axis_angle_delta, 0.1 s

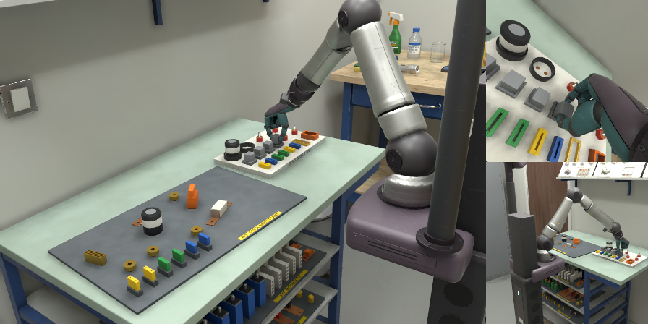R 580 -227 51, 0 0 -100, 100 0 0, 11, tips 15 29 124, 15 65 125, 6 45 62, -10 43 56, -22 42 51. Base. Camera -256 1037 654, 56 -72 -41, -80 -60 -4

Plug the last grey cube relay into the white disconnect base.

position: -0.1 0.0 -0.4; rotation: 0.28 0.80 -0.53 0.1; gripper: 0.0; thumb: 0.2 1.8 -0.5; index: 0.2 -1.7 -0.5; middle: 0.0 0.0 0.0; ring: 0.0 0.0 0.0; little: 0.1 -0.1 0.1
base: 0.0 0.0 0.0
